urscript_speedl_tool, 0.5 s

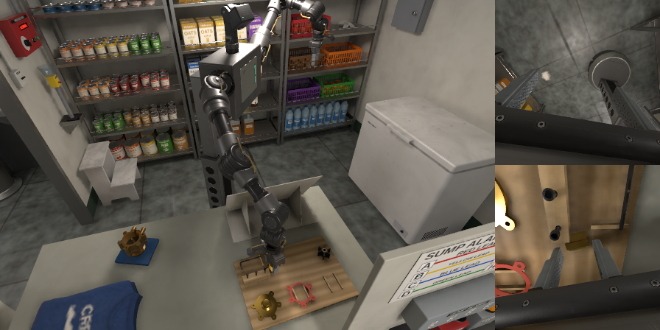R 63 984 567, 0 100 0, -47 0 88, 44. L 405 542 1686, 0 100 0, -38 0 -93, 110. Base. Camera 1023, -2 63 78, 100 4 0

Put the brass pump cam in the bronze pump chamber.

speedl(in_tool([0.000, 0.000, 0.018, 0.00, 0.00, 0.00]), a=5) # right
rq_move(152) # right
speedl(in_tool([0.000, 0.000, 0.000, 0.00, 0.00, 0.00]), a=5) # left
rq_move(0) # left
set_base([0.000, 0.000, 0.000])
